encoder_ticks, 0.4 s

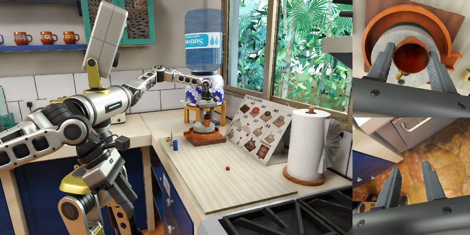R joints 132 104 -118 135 -97 77 19, 358 -352 196, 49 13 -87, 25 -97 0, 31. L joints -19 107 6 88 -73 77 -55, 381 527 151, 0 0 -100, -82 -57 0, 47. Torso joints 487. Base. Camera 622 -776 531, -30 92 -27, 95 30 -4
3545,3231,710,3583,943,2927,2261,31,1831,3264,2117,3048,1216,2926,1419,47,487,0,0,2048

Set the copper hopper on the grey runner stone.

3545,3231,710,3583,943,2927,2261,31,1838,3261,2113,3052,1212,2928,1422,64,487,0,0,2048
